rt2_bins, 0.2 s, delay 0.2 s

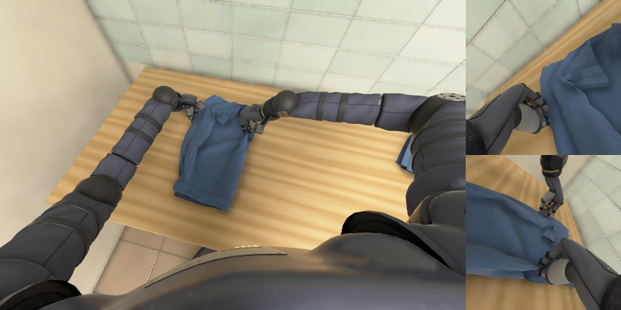R 532 -156 832, 0 0 -100, 77 64 0, 0, tips 15 40 125, 22 51 126, 2 49 125, -13 47 122, -28 49 109. L 660 41 816, 1 0 -100, -91 41 -1, 8, tips 15 -36 125, 21 -59 125, 4 -58 125, -12 -59 121, -28 -61 109. Base. Head -11 60. Camera 114 -13 1415, 49 -10 -87, -20 -98 0

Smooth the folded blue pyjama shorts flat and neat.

0 126 124 128 128 128 128 255 128 128 128 128 128 128 128 128 128 128 128 128 128 128 128 128 128 128 128 128 128 224 129 128 128 128 128 128 128 128 128 128 128 128 128 128 128 128 128 128 128 128
